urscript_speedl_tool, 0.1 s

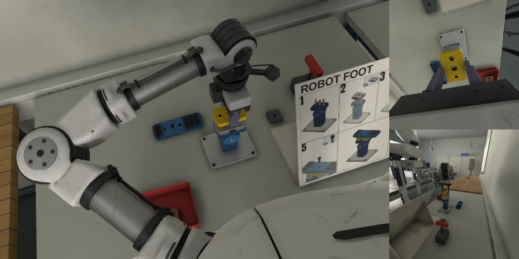R 40 597 393, 0 100 0, 29 0 -96, 47. Base. Camera 785, -7 86 50, 100 8 0

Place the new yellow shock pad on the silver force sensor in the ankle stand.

speedl(in_tool([0.006, 0.004, 0.031, 0.00, 0.00, 0.00]), a=5)
rq_move(168)
set_base([0.000, 0.000, 0.00])
